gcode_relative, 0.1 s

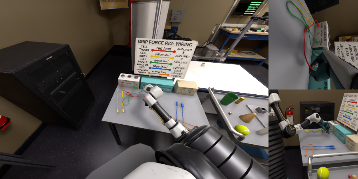R 466 -442 54, 17 -58 -80, 96 28 0, 0, tips 15 36 124, 17 57 126, 7 44 63, -10 41 57, -22 42 51. Base. Camera 67 -45 650, 61 -35 -71, -50 -87 0

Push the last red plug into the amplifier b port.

G91 G1 X2.5 Y-0.6 Z0.5 A-0.2 B0.0 C6.0 S0.0
